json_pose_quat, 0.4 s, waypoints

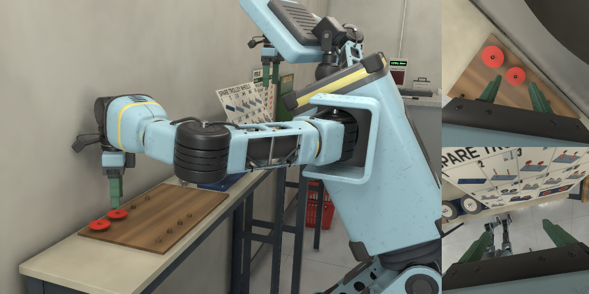R 365 -300 285, 0 0 -100, 0 -100 0, 110. L 538 397 54, 1 0 -100, 50 -87 1, 58. Base. Camera -41 1190 421, 36 -90 -24, -93 -38 2
{"right": {"position": [0.365, -0.300, 0.285], "rotation": [0.000, -1.000, 0.000, 0.000], "gripper": 0.110}, "left": {"position": [0.538, 0.397, 0.054], "rotation": [0.003, 0.966, 0.258, 0.002], "gripper": 0.058}, "base": [0.000, 0.000, 0.000]}

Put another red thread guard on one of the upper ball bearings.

{"left": {"position": [0.538, 0.396, 0.020], "rotation": [0.002, 0.967, 0.257, 0.001]}}
